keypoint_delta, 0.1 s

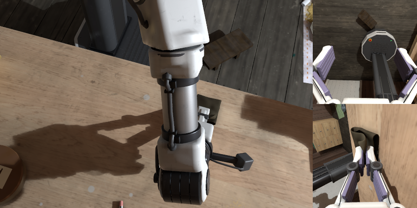R 92 651 283, 24 60 76, -18 80 -58, 3. L 614 308 982, 0 100 0, -30 0 -95, 96. Camera 1558, 0 90 43, 100 0 0

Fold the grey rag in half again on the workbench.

R500499501501496502499503497 L500500500500500500500500500
